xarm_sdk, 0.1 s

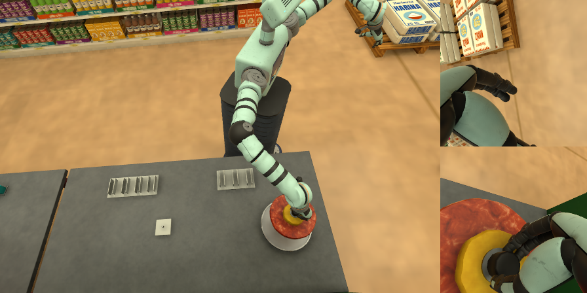R 406 -604 1057, -33 4 -94, 94 -10 -34, 24, tips 13 21 104, 19 58 105, 5 58 105. L 438 343 1239, -28 53 -80, -93 6 36, 75, tips 13 4 104, 20 -83 106, 5 -83 105. Base. Camera 303 -954 2051, -28 43 -86, 89 46 -6
right.set_servo_cartesian([405.6, -604.3, 1057.3, -160.3, -0.2, 84.1])
right.set_gripper_position(256)
right.move_thumb(12.8, 20.7, 104.4)
right.move_index(19.4, 57.5, 104.8)
right.move_middle(4.7, 57.6, 105.0)
left.set_servo_cartesian([437.7, 343.5, 1238.6, 155.6, 28.7, -105.8])
left.set_gripper_position(788)
left.move_thumb(12.9, 4.2, 104.5)
left.move_index(19.5, -83.1, 105.6)
left.move_middle(5.5, -83.0, 105.3)
base.move(0.0, 0.0, 0.0)

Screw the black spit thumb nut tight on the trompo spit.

right.set_servo_cartesian([405.0, -604.7, 1057.4, -160.3, -0.2, 83.4])
right.set_gripper_position(101)
right.move_thumb(15.0, 30.9, 101.9)
right.move_index(19.0, 52.3, 103.4)
right.move_middle(4.7, 52.5, 103.6)
left.set_servo_cartesian([437.6, 343.2, 1238.7, 155.6, 28.6, -105.8])
left.move_thumb(12.4, 5.2, 104.6)
left.move_middle(5.5, -82.9, 105.3)
base.move(0.1, 0.1, 0.0)
